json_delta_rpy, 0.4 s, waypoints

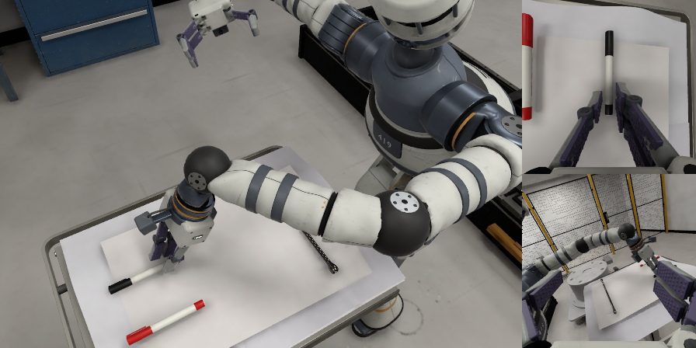R 361 -204 1047, 28 96 -7, 91 -29 -31, 120. L 607 31 826, 37 -14 -92, 1 -99 16, 19. Camera 672 487 1512, -33 -59 -74, -87 50 -1

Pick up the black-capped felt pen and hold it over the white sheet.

{"right": {"position": {"x": 0.0, "y": -0.1, "z": 0.0}}, "left": {"position": {"x": 0.2, "y": -0.3, "z": -9.2}}}
